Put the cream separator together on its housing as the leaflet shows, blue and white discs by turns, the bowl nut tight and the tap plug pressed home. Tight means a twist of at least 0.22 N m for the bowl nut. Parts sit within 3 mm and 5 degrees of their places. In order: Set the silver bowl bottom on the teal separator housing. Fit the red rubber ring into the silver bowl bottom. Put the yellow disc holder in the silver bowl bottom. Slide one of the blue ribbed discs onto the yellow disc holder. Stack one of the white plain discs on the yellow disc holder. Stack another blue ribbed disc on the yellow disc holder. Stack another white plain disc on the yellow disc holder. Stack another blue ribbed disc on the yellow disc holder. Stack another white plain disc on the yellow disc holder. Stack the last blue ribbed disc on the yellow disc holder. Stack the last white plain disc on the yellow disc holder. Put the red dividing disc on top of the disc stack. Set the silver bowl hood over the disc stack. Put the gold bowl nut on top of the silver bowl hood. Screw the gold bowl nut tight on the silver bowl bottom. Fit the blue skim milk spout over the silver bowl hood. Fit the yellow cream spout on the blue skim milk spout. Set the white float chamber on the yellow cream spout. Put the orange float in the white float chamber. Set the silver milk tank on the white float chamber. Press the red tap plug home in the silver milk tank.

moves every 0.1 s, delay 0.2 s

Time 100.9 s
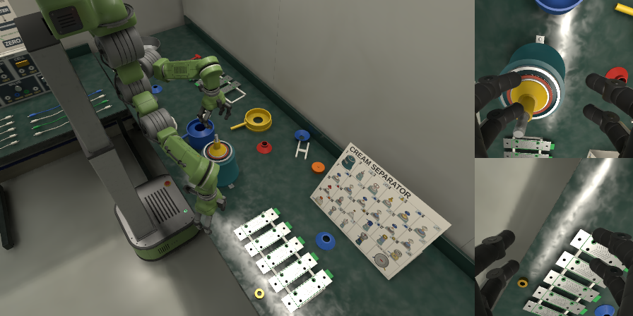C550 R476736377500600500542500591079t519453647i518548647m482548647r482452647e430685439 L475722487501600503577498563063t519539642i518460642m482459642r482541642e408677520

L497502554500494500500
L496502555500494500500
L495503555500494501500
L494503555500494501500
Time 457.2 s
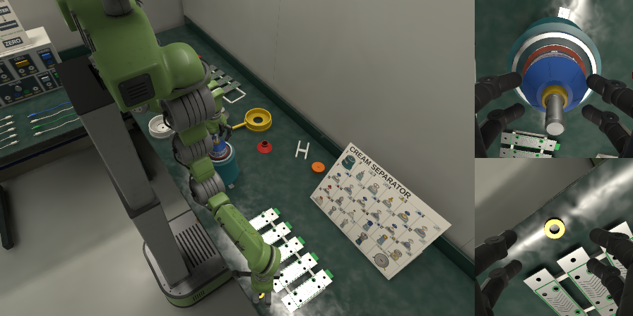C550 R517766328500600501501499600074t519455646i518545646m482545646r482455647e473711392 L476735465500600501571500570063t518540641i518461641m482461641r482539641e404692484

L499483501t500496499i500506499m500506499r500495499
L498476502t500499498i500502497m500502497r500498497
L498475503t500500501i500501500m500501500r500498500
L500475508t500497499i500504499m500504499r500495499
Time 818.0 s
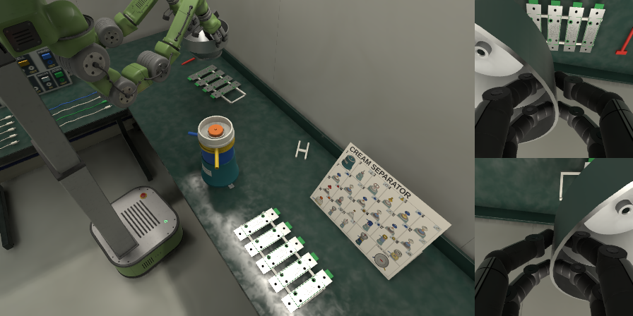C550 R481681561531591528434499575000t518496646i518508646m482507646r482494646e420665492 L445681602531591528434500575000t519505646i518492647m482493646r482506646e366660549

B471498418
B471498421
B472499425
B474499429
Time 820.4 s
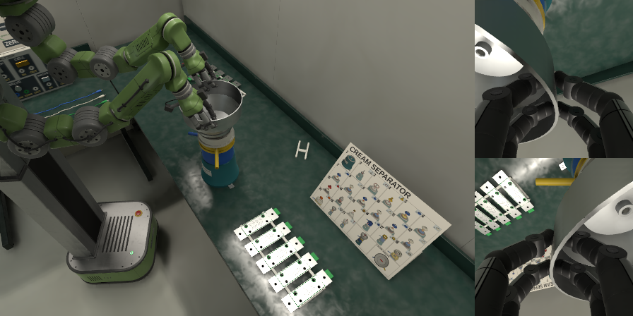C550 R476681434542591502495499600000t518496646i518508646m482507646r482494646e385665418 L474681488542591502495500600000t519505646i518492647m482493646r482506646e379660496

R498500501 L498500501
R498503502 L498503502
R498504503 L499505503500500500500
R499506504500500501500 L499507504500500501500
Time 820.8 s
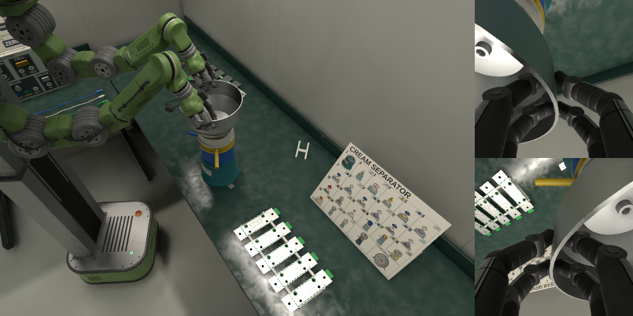C550 R476682435542591502495500600000t518496646i518508646m482507646r482494646e385665418 L474682489542591502495500600000t519505646i518492647m482493646r482506646e379660496

R500507504 L499507505
R500507504500500501500 L499507505
R499506504t500524486i500467478r500529482 L499506504
R498504503 L499504503501500500500
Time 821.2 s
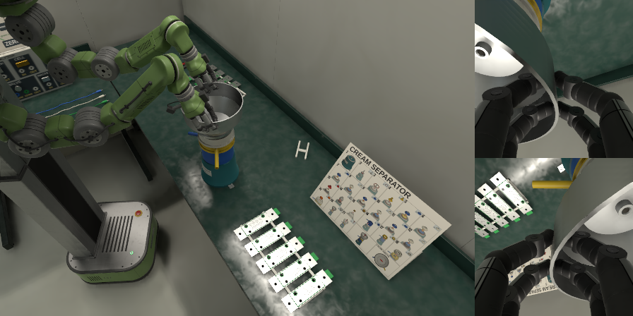C550 R477685436541591502495499600000t518496646i518508646m482507646r482494646e386666419 L474685490541591502495500600000t519505646i518492647m482493646r482506646e379661497

R498502501 L499502501
R498499500
hold
hold
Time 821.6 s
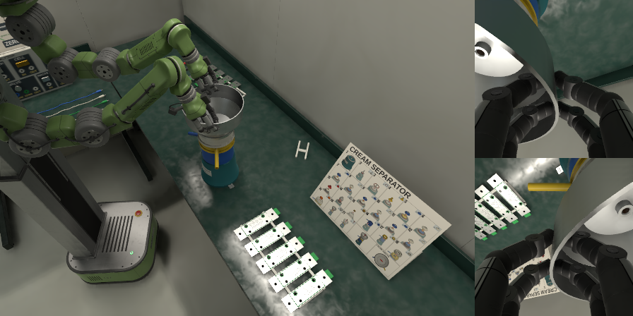C550 R477688438540591502495500600000t519496646i518508646m482507646r482494646e386667419 L475688492540592502495500600000t519505646i518492647m482493646r482506646e379663497

L498497500500500500500
hold
R496497500
hold
hold
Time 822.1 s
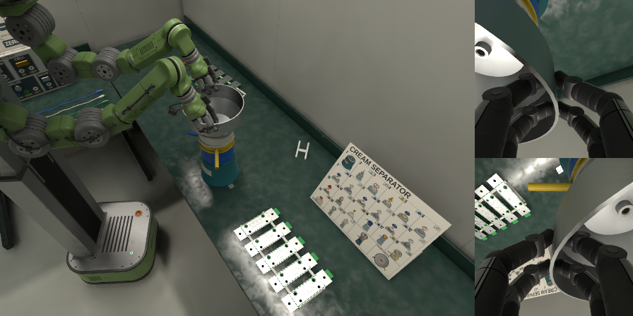C550 R477688438540591502495500600000t519496647i518508646m482506646r482494646e386667419 L475688491540592502495500600000t519505646i518492647m482493646r482506646e379662497

hold
R498498500 L497498500
R498499500 L497499500
R498500500 L498501500
R498501500 L498501500
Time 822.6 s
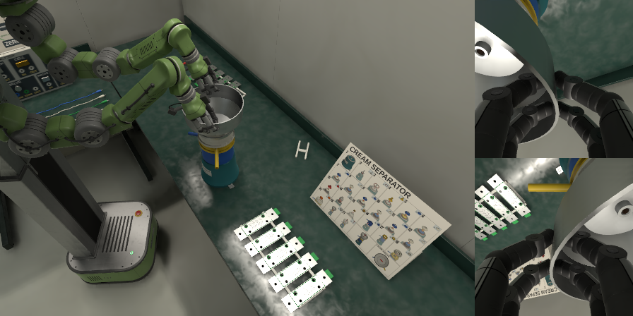C550 R477688438540591502495499600000t519496647i518508646m482506646r482494646e385668419 L475688492540592502495500600000t519505646i518493647m482493646r482506646e379662497

R497502500 L497502500
R497502500 L497502500
R497502500 L497503500
R498502500 L498502500
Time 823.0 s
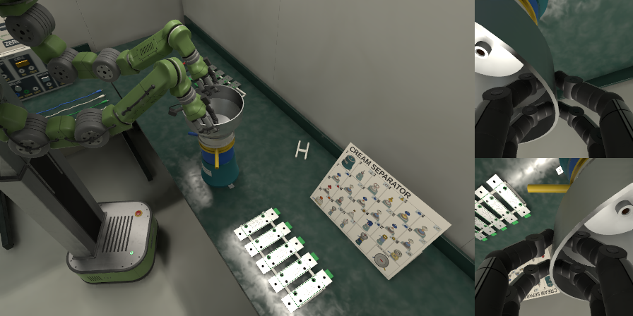C550 R477689438540591502495500600000t519496647i518508646m482506646r482494646e385668419 L475689492540592502495500600000t519505646i518493647m482493646r482506646e379663498

hold
R497500500 L497500500
hold
R498499500 Li501534479r501467477
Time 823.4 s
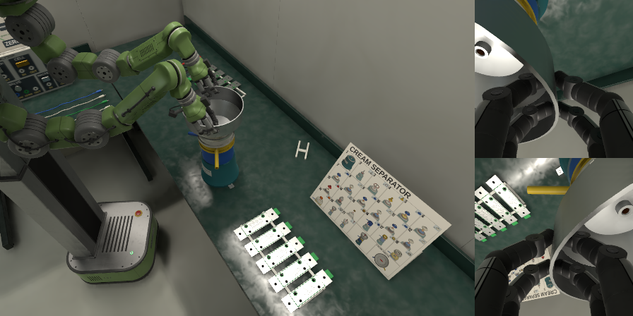C550 R477690438540591502495500600000t519496647i518508646m482506646r482494646e385669419 L475691492540592502495500600000t519505646i518493647m482493646r482506646e379664498

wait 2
R498500500t500513494i500482491m500482491r500516492 L499501500t500487493i500519491m500517491r500482490
Rt500499500i500499500m500499500r500501500 Lt500501500i500501500m500501500r500499500
Ri500501500m500501500r500499500 Li500499500m500499500r500501500
Rt500499500i500501500m500501500r500499500 Lt500501500i500499500m500499500r500501500
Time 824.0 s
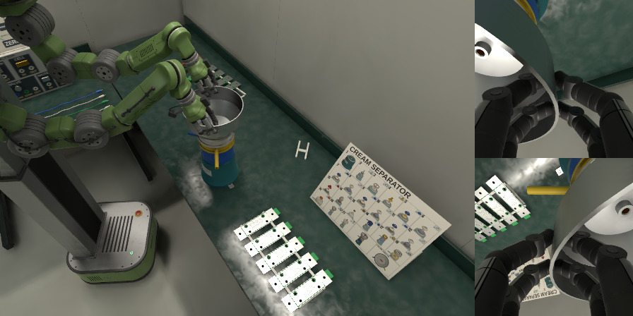C550 R477690438541591502495499600000t519495647i518508646m482507646r482494646e385669419 L475691492540592502495500600000t519505646i518492647m482493646r482506646e378664498

Rt500499499i500501499m500501499r500499499 Lt500501499i500498499m500499499r500501499
Rt500498499i500502499m500502499r500498499 Lt500502499i500498499m500498499r500502499
Rt500490500i500509500m500509500r500491500 Lt500510500i500492500m500491500r500509500
R499499499t500485500i500514500m500515500r500486500 Lt500514501i500488500m500484501r500514501
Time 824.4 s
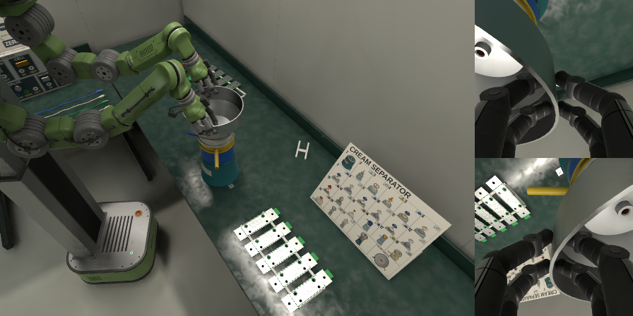C550 R476691438540591502495500600002t519493647i518510647m482509646r482491646e385669419 L475691492540592502495500600002t519508647i518490647m482491646r482508646e379664498

Rt500483500i500517501m500518501r500483501 Lt500517500i500484500m500482501r500517501
Ri500511500m500512500 Lm500488501
Rt500494500i500505500m500506500 Lm500495500
Lt500502500
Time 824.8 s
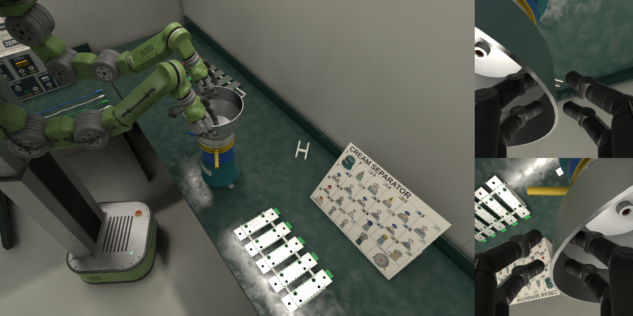C550 R477691438540591502495500600029t519478647i518523646m482522646r482479646e385669419 L475691492540592502495500600027t519522647i518479647m482477646r482521647e378664498

hold
hold
hold
hold
R498499500
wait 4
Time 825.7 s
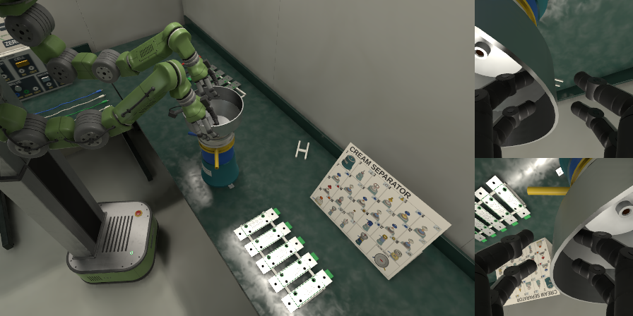C550 R477691438540591502495500600040t519472647i518528646m482528646r482472647e385669419 L475691492540592502495500600040t519528646i518472647m482472647r482528647e378664498

R499500500
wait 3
R499492499 L498492500
R499485499 L498485500
R499481499 L499481499
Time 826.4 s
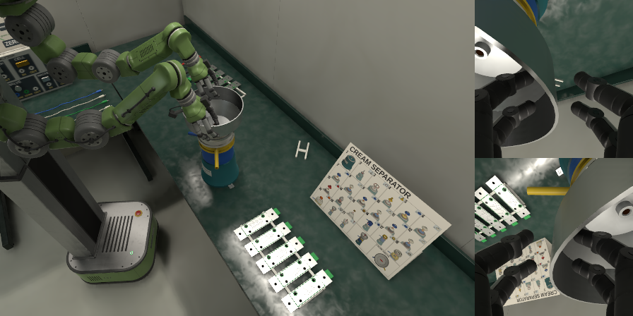C550 R477691438540591502495500600040t519472647i518528646m482528646r482472647e385669419 L475691492540592502495500600040t519528646i518472647m482472647r482528647e378664498

R499481500 L498481500
R499480500 L498480500
R499480500 L498481500
R498480500 L498481500
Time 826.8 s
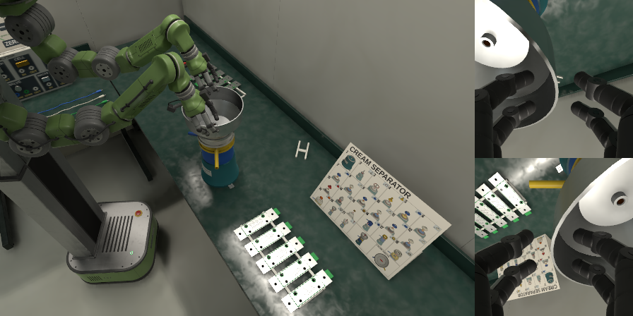C550 R477683437541591502495500600040t519472647i518528646m482528646r482472647e386666420 L475683492540591502495500600040t519528646i518472647m482472647r482528647e380661497

R498480500 L497480502
R496481502 L493485509500499501500
R493483505499498500500 L489492518499497502500
R488488511497494499500 L483498529499495503500
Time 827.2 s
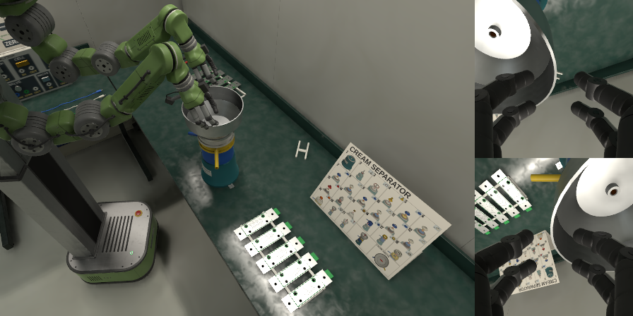C550 R477676438541591502495499600040t519472647i518528646m482528646r482472647e388661420 L474676492540592502495500600040t519528646i518472647m482472647r482528647e381656497

R483492517495491498500 L478503537499494503500
R477496522494489497500 L475506541500493504500
R474497525493487497500 L474507541500493504500
R473498526493487497500 L475506540500493504500e486500516
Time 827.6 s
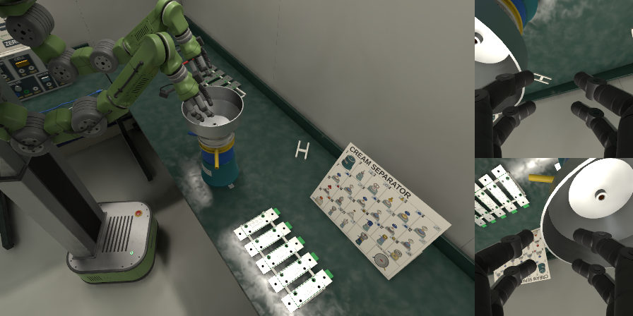C550 R472671443542591502486504599040t519472647i518528646m482528646r482472647e386659422 L467676505537593504488501599040t519528646i518472647m482472647r482528647e378657502

R474497526493487497500 L476506540499493504500
R474497526493487497500 L476507540499493504500
R474499526493487497500 L475510539500493505500
R474498525493487497500 L475510538500493505500
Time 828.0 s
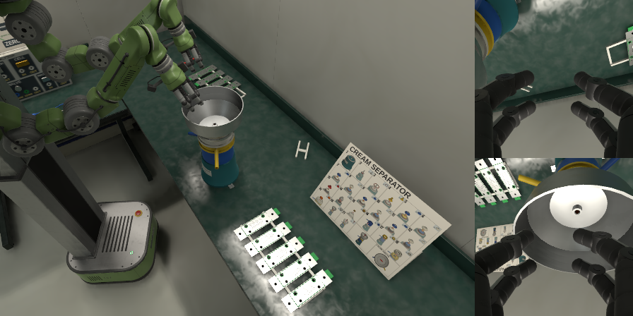C550 R461670454547589501468515594040t519472647i518528646m482528646r482472647e377661427 L457679522531595506478501598040t519528646i518472647m482472647r482528647e371658509

R474498525493487497500 L475511537500493504500
R474497524493487497500 L474511537500493503500
R473497524493487496500 L471512536499494503500
R474500524493487497500 L470514535499496503500e488510512
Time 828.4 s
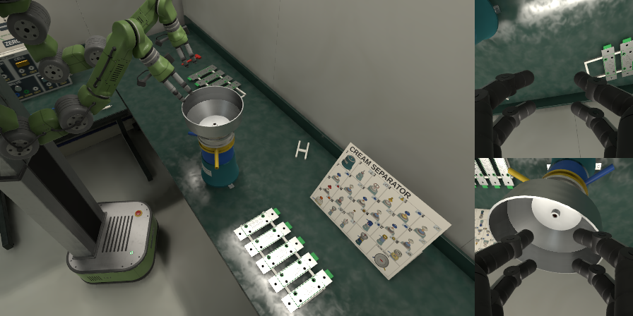C550 R451669465551586501453526584040t519472647i518528646m482528646r482472647e369663430 L447683538526596508469500595040t519528646i518472647m482472647r482528647e366660514

R474502525492486497500 L470517533499496503500
R476506524492486496500 L471518532499496503500
R478510523492485495500 L470517532499496503500
R481515517492487491500 L470517531499496503500e488513509
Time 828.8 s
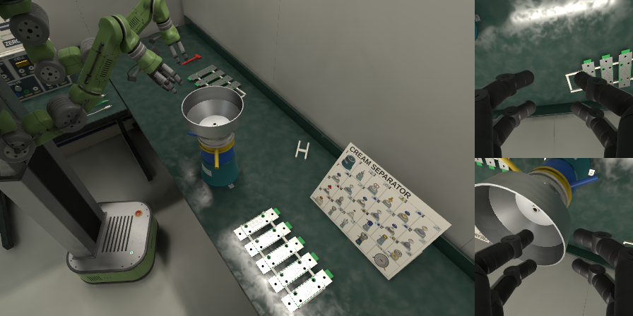C550 R440670475555584502439538570040t519472647i518528646m482528646r482472647e362665434 L435690553522597507462501593040t519528646i518472647m482472647r482528647e359664519

R484516512493490487500e476524494 L470517530500496503500
R486519508493492485500 L470518531500496503500
R488518507494491484500 L471516531499496502500
R489525507493491484500 L470519531499496503500
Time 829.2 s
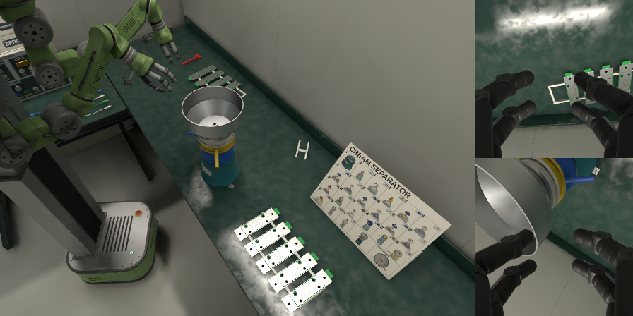C550 R434676483566575503436554554040t519472647i518528646m482528646r482472647e353674434 L422698566517598507457501590040t519528646i518472647m482472647r482528647e353669523

R491526507493491484500 L470519532499496503500
R493526505493491484500 L470519532499496503500
R493527503494491484500 L470519532499496502500e491503510
R492527503494491484500e480521476 L469518531500496502500
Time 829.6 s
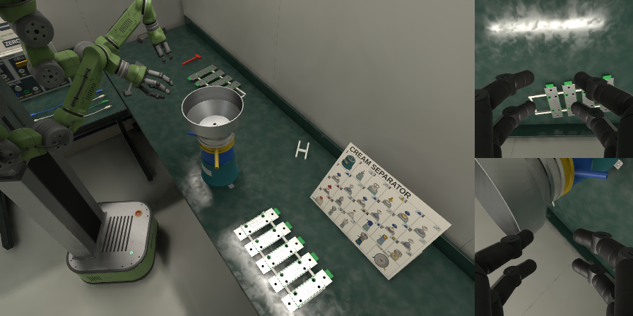C550 R430685486581559506444573539040t519472647i518528646m482528646r482472647e343685427 L410706580514599505452502588040t519528646i518472647m482472647r482528647e349671527

R492527503493492484500 L469518531500496502500
R492527503493491484500 L470517531500496503500
R493528503493491484500 L470518532499496503500
R494528503494491484500 L471518532499496502500
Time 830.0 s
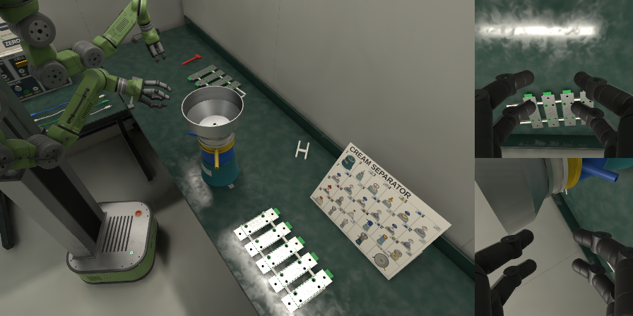C550 R428696488591540512458587526040t519472647i518528646m482528646r482472647e336694418 L398714593510599504447502585040t519528646i518472647m482472647r482528647e346673531

R493528503493491484500 L471518532500496502500
R492528503493491484500 L470518531500496502500
R492527504494491484500 L469517530500496502500
R493526504494492485500 L469517530500496503500
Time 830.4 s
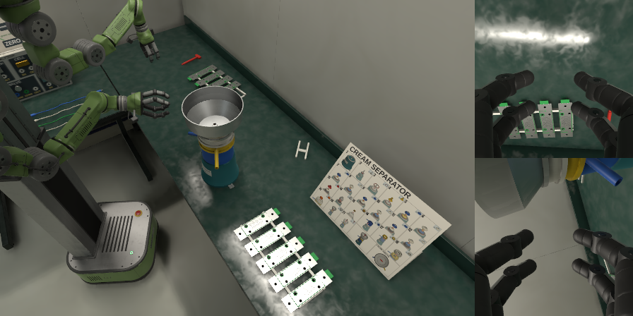C550 R426707490596521521476596512040t519472647i518528646m482528646r482472647e331700409 L386722607507600503443502582040t519528646i518472647m482472647r482528647e344674538

R494523504495492487500 L470516530499496503500
R496517503496494490500e499503497 L471516531499496502500
R497511502497496493500 L472516531500496502500
R497505500 L472516529500497502500
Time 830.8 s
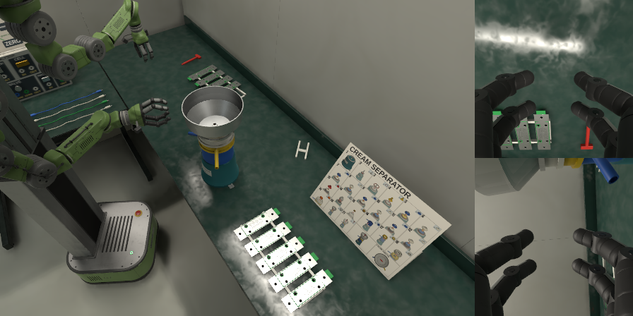C550 R423717492595504531495600502040t519472647i518528646m482528646r482472647e328704405 L373729620503600501438501579040t519528646i518472647m482472647r482528647e342675547

R498502499 L474515526500497502500
L479511520
L485507513501498501500
L493503505
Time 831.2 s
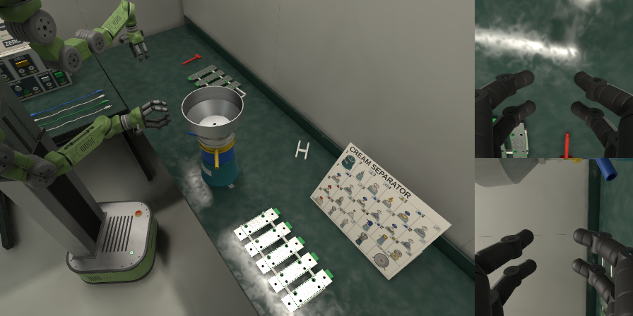C550 R423719493594501533499600500040t519472647i518528646m482528646r482472647e328705405 L362736632500600499435501576040t519528646i518472647m482472647r482528647e340673557

hold
hold
L499498499
hold
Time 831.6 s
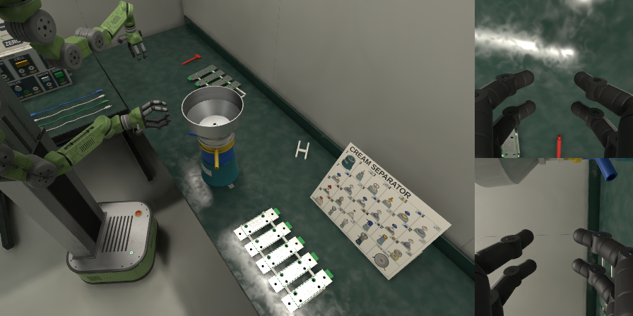C550 R423719493594501533499600500040t519472647i518528646m482528646r482472647e328705405 L359738634500600500434500575040t519528646i518472647m482472647r482528647e339672560

hold
hold
hold
hold
